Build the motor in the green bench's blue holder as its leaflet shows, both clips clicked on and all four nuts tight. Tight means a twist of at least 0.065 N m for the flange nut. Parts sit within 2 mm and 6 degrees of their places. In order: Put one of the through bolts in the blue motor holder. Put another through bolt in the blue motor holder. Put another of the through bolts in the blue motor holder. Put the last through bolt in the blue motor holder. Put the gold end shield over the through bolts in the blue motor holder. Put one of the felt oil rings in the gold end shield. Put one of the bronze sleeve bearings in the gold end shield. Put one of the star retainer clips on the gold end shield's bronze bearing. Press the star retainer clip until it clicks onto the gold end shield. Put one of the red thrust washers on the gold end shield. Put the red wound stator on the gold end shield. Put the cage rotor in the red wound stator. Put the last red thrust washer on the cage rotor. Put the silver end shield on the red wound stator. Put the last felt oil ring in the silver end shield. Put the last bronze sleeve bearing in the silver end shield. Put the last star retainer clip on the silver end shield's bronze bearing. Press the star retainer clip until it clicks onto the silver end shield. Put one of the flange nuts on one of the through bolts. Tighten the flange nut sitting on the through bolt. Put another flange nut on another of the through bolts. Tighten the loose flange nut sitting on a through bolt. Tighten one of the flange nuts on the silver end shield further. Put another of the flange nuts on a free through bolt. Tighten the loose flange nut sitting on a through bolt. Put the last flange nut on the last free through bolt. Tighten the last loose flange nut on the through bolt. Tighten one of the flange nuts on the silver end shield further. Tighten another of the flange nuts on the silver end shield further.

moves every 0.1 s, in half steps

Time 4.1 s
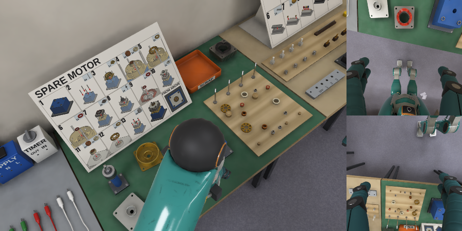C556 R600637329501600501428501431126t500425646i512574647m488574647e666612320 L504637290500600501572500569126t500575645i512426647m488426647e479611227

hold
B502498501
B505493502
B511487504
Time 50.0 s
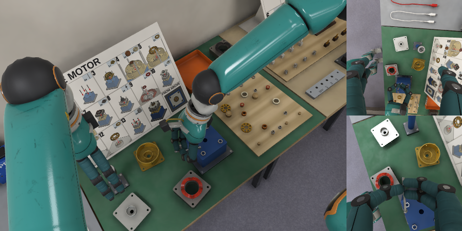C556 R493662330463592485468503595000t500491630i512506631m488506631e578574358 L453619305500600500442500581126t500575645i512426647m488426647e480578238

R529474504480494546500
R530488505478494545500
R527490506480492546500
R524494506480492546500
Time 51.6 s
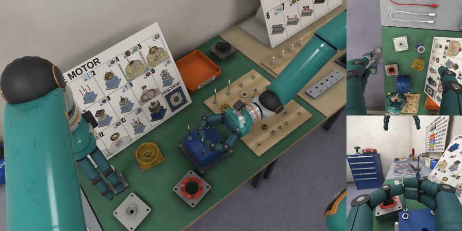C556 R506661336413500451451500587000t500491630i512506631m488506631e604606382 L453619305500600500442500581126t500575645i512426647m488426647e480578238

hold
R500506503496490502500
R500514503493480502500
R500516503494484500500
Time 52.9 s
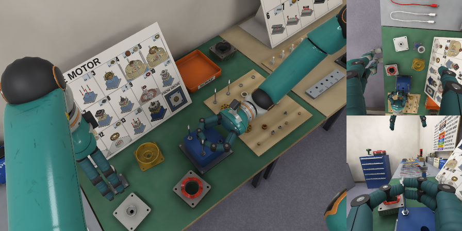C556 R506664337419497441441502581000t500491630i512506631m488507631e600609380 L453619305500600500442500581126t500575645i512426647m488426647e480578238

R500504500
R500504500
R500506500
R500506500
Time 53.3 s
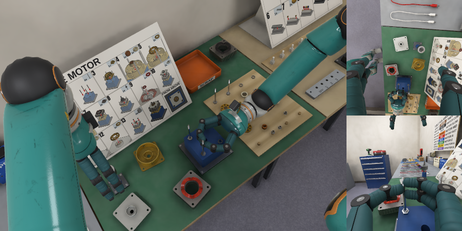C556 R506665337419497441441502581000t500491630i512506631m488507631e600609380 L453619305500600500442500581126t500575645i512426647m488426647e480578238

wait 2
Rt500504497i500497498m500497498
Rt500499500i500499500m500499500
Rt500498500i500502500m500502500
Rt500497500i500503500m500503500
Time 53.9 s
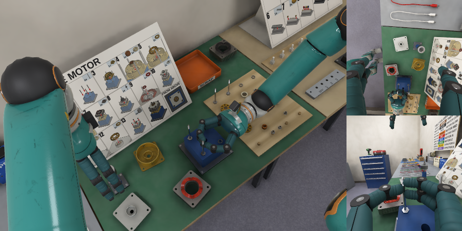C556 R506666337419497441441502581000t500490630i512506631m488507631e599610380 L453619305500600500442500581126t500575645i512426647m488426647e480578238

Rt500496500i500506500m500505500
Rt500490500i500512500m500511500
hold
Rt500494500
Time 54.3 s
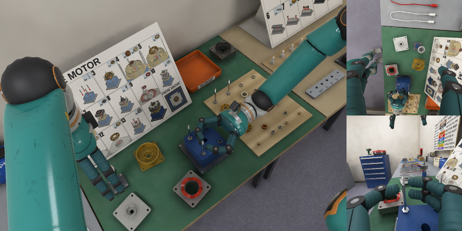C556 R506666337419497441441502581017t500482630i512516631m488516631e599610380 L453619305500600500442500581126t500575645i512426647m488426647e480578238

hold
hold
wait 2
R506500505
R519500514
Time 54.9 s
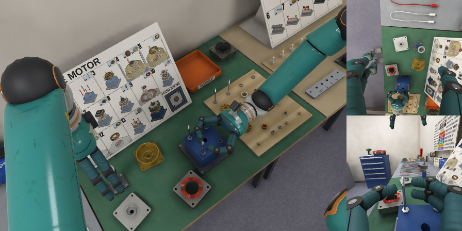C556 R506666337419497441441502581022t500480630i512519631m488519631e600610380 L453619305500600500442500581126t500575645i512426647m488426647e480578238

R533502526500502500500
R545502537500504500500
R553502555500522497500e578500521
R557500578501548496500e610502523
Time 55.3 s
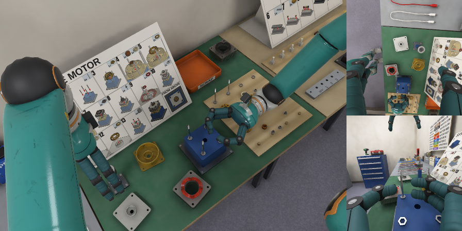C556 R515666346415498447447502585022t500480630i512519631m488519631e610609384 L453619305500600500442500581126t500575645i512426647m488426647e480578238

R556496593501568496500e616504518
R557496599501574496500e598502507
R557500602501576496500e577502501
R554498605504576496500e554502497
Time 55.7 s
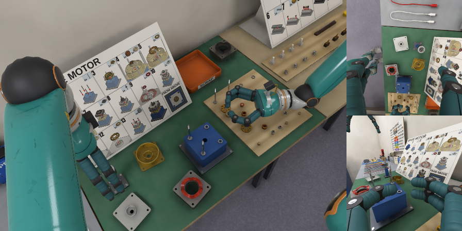C556 R527665368400501497497503600022t500480630i512519631m488519631e632609386 L453619305500600500442500581126t500575645i512426647m488426647e480578238

R554502605503578494500e531504498
R553500606503578494500e508506500
R545516588501566496500t500501500i500499500m500499500e490516502
R532536561501546496500
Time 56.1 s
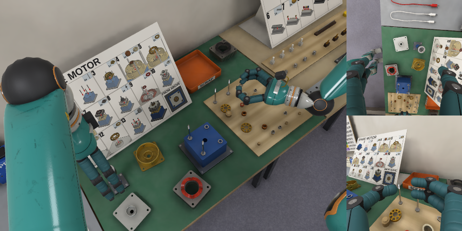C556 R538667390413505548549501587022t500480630i512519631m488519631e636611386 L453619305500600500442500581126t500575645i512426647m488426647e480578238

R518550534501528499500
R506556514
R499544501
R499522499
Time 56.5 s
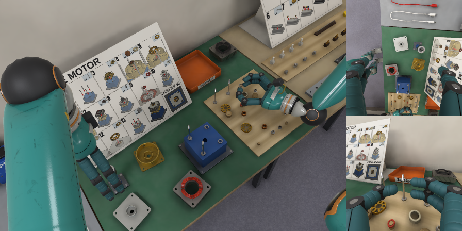C556 R541677395419505559559500581020t500480630i512519631m488518631e632619385 L453619305500600500442500581126t500575645i512426647m488426647e480578238

hold
hold
R486504509i500499499
R473508519t500503500i500497500m500498500e476502500
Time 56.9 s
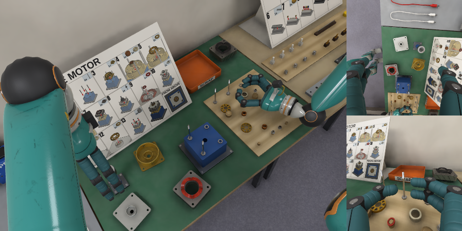C556 R540678396419505559559500581020t500480630i512518631m488518631e631620385 L453619305500600500442500581126t500575645i512426647m488426647e480578238

R470508519t500503498i500497498m500497498
R474504517t500502500i500498500m500498500
R477502517t500503498i500497498m500497498
R478502515t500500501i500500501m500500501
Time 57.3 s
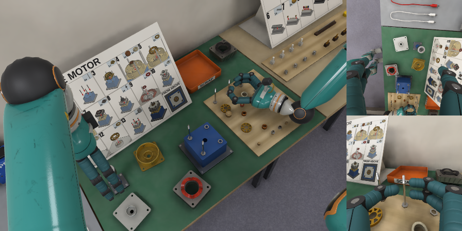C556 R534679400419505559559500581015t500483629i512516630m488515630e626621385 L453619305500600500442500581126t500575645i512426647m488426647e480578238

R486502509t500502499i500498499m500498499
Rt500499501i500501501m500501501
hold
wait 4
R499500501
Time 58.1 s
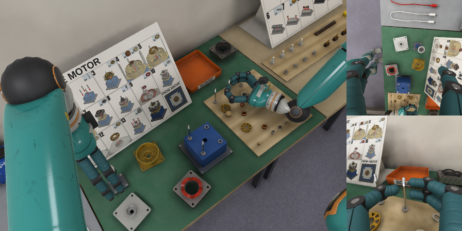C556 R532680401419505559559500581015t500483629i512516631m488516631e625621385 L453619305500600500442500581126t500575645i512426647m488426647e480578238

R496500502
hold
hold
hold
R503500500
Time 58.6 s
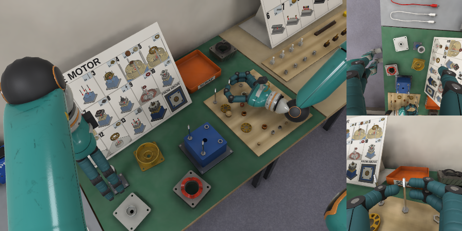C556 R531680401419505559559500581015t500483629i512516631m488516631e625621385 L453619305500600500442500581126t500575645i512426647m488426647e480578238

hold
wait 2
Rt500505500i500495500m500495500
hold
Rt500505500i500495500m500495500
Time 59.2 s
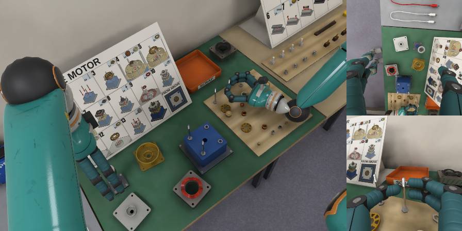C556 R532680401419505559559500581009t500487630i512513631m488513631e625621385 L453619305500600500442500581126t500575645i512426647m488426647e480578238

Rt500504500i500495500m500495500
Rt500503500i500495500m500495500
Rt500503500i500495500m500495500
Rt500504500i500495500m500496500
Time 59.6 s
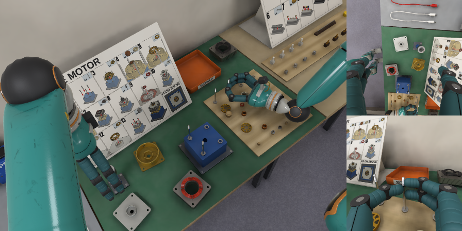C556 R532680401419505559559500581000t500491630i512507631m488507631e625621385 L453619305500600500442500581126t500575645i512426647m488426647e480578238

Rt500504500m500497500
Rt500502498i500498498m500498498
Rt500505495i500495496m500495496
Rt500507493i500493494m500493495
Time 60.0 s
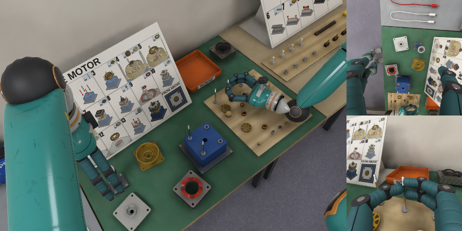C556 R532680401419505559559500581000t500491630i512506631m488507631e625621385 L453619305500600500442500581126t500575645i512426647m488426647e480578238

Rt500507494i500494496m500494496
Rt500508494i500493496m500493496
R500494500
R500484500
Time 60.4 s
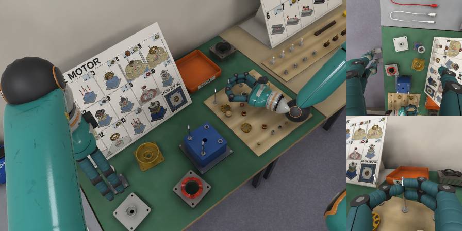C556 R532679401419505559559500581000t500490630i512506631m488506631e625621385 L453619305500600500442500581126t500575645i512426647m488426647e480578238

R501464499
R504442496e517456505
R501428487500494500500e523444504
R494422476500486500500e531442501
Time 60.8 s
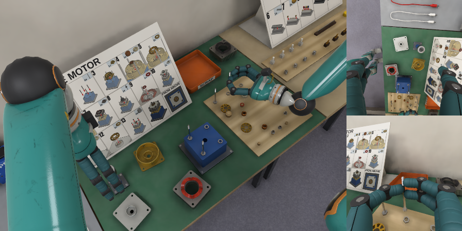C556 R532668400418505557557500582000t500490630i512506631m488506631e629612386 L453619305500600500442500581126t500575645i512426647m488426647e480578238

R482438460500466500500e535452499
R467462441499440501500e534468498
R461490430499428501500e523486499
R461498430500428500500e501494499
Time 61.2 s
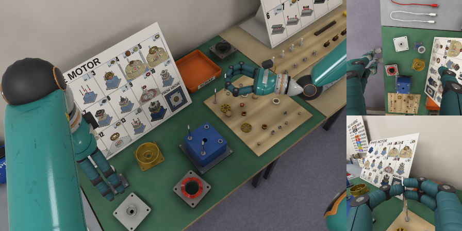C556 R526659387403504524524501597000t500491630i512506631m488506631e635605386 L453619305500600500442500581126t500575645i512426647m488426647e480578238

R461502433500430500500e477494501
R461506436500430500500e453494501
R461504436501432499500e433494500
R462502437500440497500e426492496
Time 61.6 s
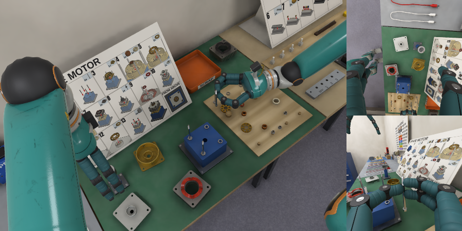C556 R517658372404504474474499597000t500491630i512506631m488506631e627604386 L453619305500600500442500581126t500575645i512426647m488426647e480577238

R468512439498452496500e425500494
R473510449499468499500
R476512457500486500500
R486510471
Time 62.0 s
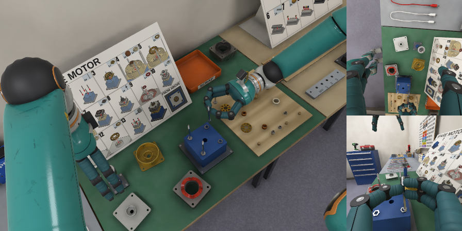C556 R511661360413505451451500587000t500491630i512506631m488506631e614605384 L453619305500600500442500581126t500575645i512426647m488426647e480578238

hold
hold
hold
R500500500500504500500
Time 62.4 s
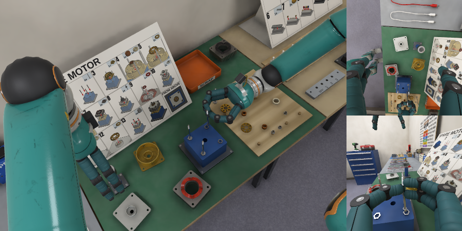C556 R511662359413505451451500587000t500491630i512506631m488506631e614606384 L453619305500600500442500581126t500575645i512426647m488426647e480578238

R497504500497520506500
R496510502498534509500
R499514501497526506500
R500510500499512501500
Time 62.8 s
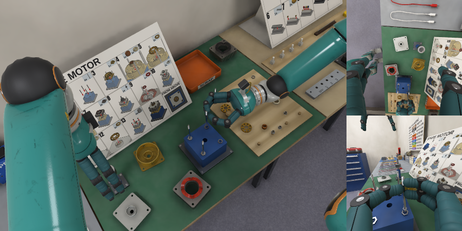C556 R510663359406501467467500594000t500491630i512506631m488506631e619612385 L453619305500600500442500581126t500575645i512426647m488426647e480578238

hold
R500502500
hold
hold
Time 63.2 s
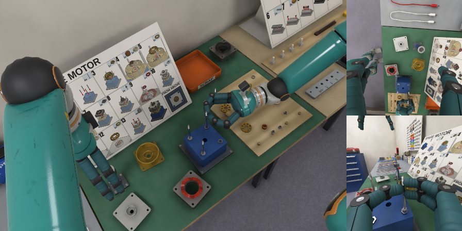C556 R510664359405501468468500595000t500491630i512506631m488506631e619612385 L453619305500600500442500581126t500575645i512426647m488426647e480578238

R500500500500498500500
R500500497500494500500
R500502497
R500504500
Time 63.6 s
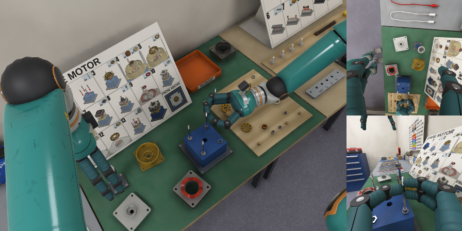C556 R510665359406501465465500594000t500491630i512506631m488506631e618612385 L453619305500600500442500581126t500575645i512426647m488426647e480578238

R501506501
R500506500
R500506500
R500504500
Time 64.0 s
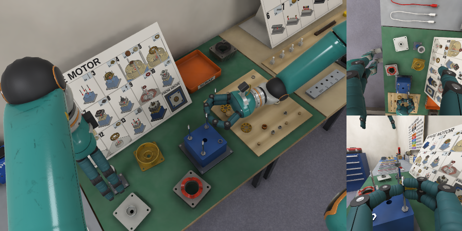C556 R510666359406501466466500594000t500491630i512506631m488506631e618613385 L453619305500600500442500581126t500575645i512426647m488426647e480578238

R500502500
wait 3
Rt500506496i500495497m500495497
Rt500502499i500498499m500498499
Rt500499500i500501500m500501500
Rt500498500i500502500m500502500
Rt500496500i500504500m500504500
Rt500491500i500510500m500510500
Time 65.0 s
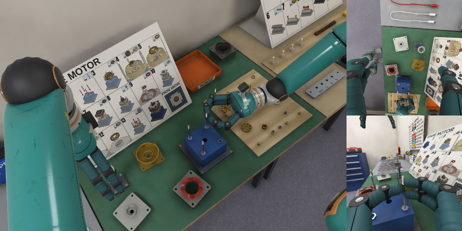C556 R510666359406501466466500594002t500489630i512508631m488508631e618613385 L453619305500600500442500581126t500575645i512426647m488426647e480578238

Rt500491500i500511500m500511500
hold
hold
hold
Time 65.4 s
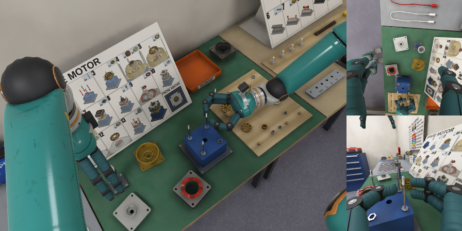C556 R510666359406501466466500594021t500480630i512518631m488519631e618613385 L453619305500600500442500581126t500575645i512426647m488426647e480578238

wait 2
R501500501
R514500505e506492500
R530500511e519490503
R544498520500506500500e536490505
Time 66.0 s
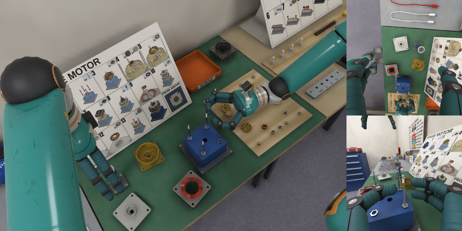C556 R513666360406501466466500594022t500479630i512519631m488519631e620612385 L453619305500600500442500581126t500575645i512426647m488426647e480578238

R551502530500514500500e550494504
R540496539500534500500e567510500
R528498544500554500500e575536497
R522500547500564497500e558540495
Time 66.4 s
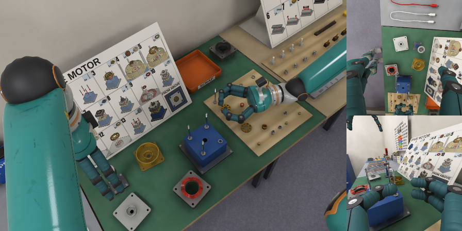C556 R522665369401501489489501599022t500480630i512519631m488519631e633614386 L453619305500600500442500581126t500575645i512426647m488426647e480578238

R518500549500564497500e524526497
R517498550500566497500e494520497
R518504551500572497500e469528499
R517512550501572496500t500501500i500499500m500499500e452538497
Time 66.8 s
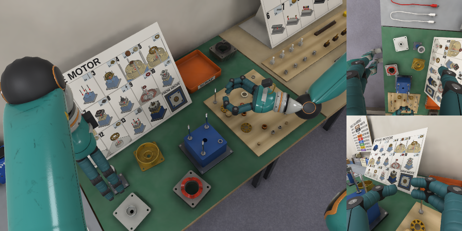C556 R526665380407503538538501593022t500480630i512519631m488519631e634620385 L453619305500600500442500581126t500575645i512426647m488426647e480578238

R513536536500550494500e457546494
R507552522500526497500e470546492
R503560511e477544490
R501554501501504501500e484538491
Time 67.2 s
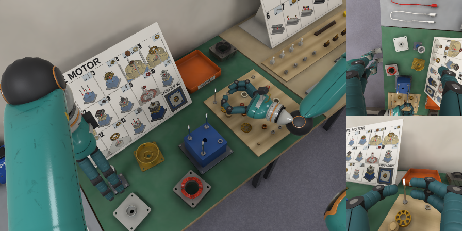C556 R528675386419505559559500581020t500480630i512518631m488518631e627629384 L453619305500600500442500581126t500575645i512426647m488426647e480578238

R500530500
hold
hold
hold
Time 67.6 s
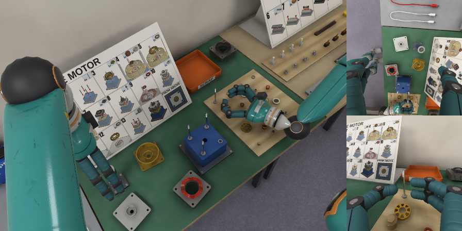C556 R528679387420505559559500580020t500480630i512518631m488518631e626632383 L453619305500600500442500581126t500575645i512426647m488426647e480578238

R485502508i500499500m500499500
R473502519500498500500t500503500i500498500m500497500
R471502520t500503498i500497499m500497499
R476502518t500502500i500498500m500498500
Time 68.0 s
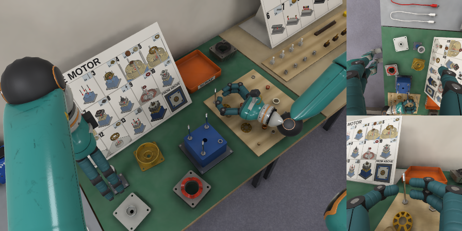C556 R523680390419505559559500581016t500483629i512516631m488516630e624632383 L453619305500600500442500581126t500575645i512426647m488426647e480578238

R477500517499500499500t500503498i500497498m500497498
R478500515t500500501i500500501m500500501
R486500509i500501500m500501500
Ri500501501m500501501
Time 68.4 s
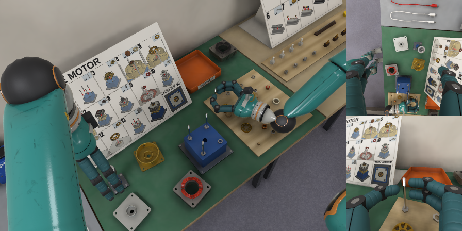C556 R519680393419505559559500581015t500483630i512515631m488515630e622632382 L453619305500600500442500581126t500575645i512426647m488426647e480578238

hold
hold
R501500499
R503500497
hold
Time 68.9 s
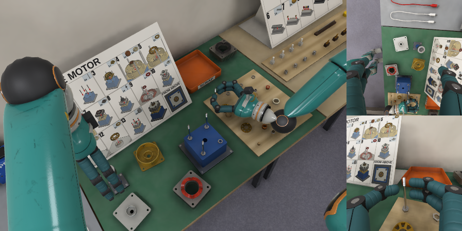C556 R520680392419506559559500581015t500483630i512516631m488516631e622632382 L453619305500600500442500581126t500575645i512426647m488426647e480578238

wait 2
Rt500506500i500495500m500495500
hold
Ri500495500m500495500
Rt500504500i500495500m500495500
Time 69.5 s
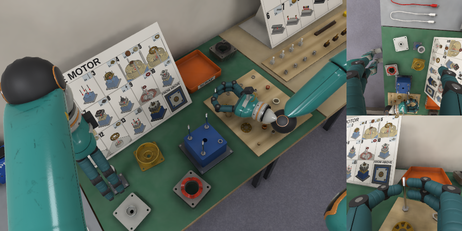C556 R520680392419505559559500581005t500488630i512511631m488511631e622632382 L453619305500600500442500581126t500575645i512426647m488426647e480578238

Rt500503500i500495500m500495500
Rt500504500i500495500m500495500
Rt500504500i500495500m500496500
Rt500501499i500499499m500499499
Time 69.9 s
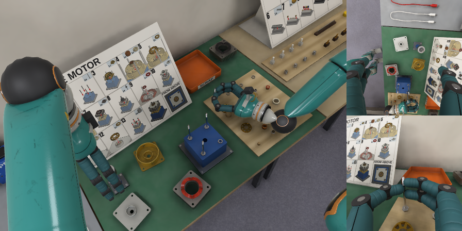C556 R520680392419505559559500581000t500491631i512507632m488507632e622632382 L453619305500600500442500581126t500575645i512426647m488426647e480578238

Rt500503496i500497497m500497497
Rt500506494i500495496m500494496
Rt500507494i500494496m500494496
Rt500508495
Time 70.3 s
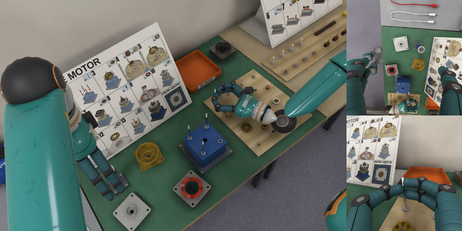C556 R520680392419505559559500581000t500491630i512507631m488507631e622632382 L453619305500600500442500581126t500575645i512426647m488426647e480578238

hold
R500496500
R500486500e499486501
R501468499e503474505
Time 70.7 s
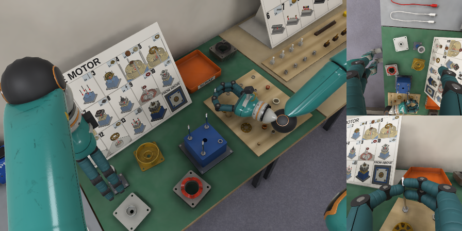C556 R520678392419505559559500581000t500491630i512507631m488507631e622631383 L453619305500600500442500581126t500575645i512426647m488426647e480578238

R503448497e510464509
R505434488500498500500e516458512
R504420477500494500500e522450512
R502432459499476501500e535450509
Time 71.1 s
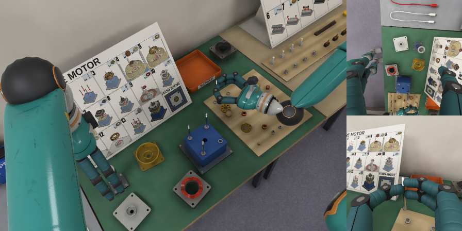C556 R521665389418506557557500582000t500491630i512507631m488507631e625622385 L453619305500600500442500581126t500575645i512426647m488426647e480578238

R499460438500448503500e551458506
R498484421502430504500e557470502
R498496412500424503500e547484499
R497502414500426503500e528494498
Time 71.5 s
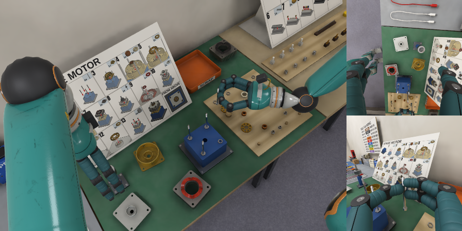C556 R520658372401503515515501599000t500491630i512507631m488507630e635615385 L453619305500600500442500581126t500575645i512426647m488426647e480578238

R496504421501434501500e506496500
R495504428500440500500e485490502
R496508435500450500500
R498512439501462499500
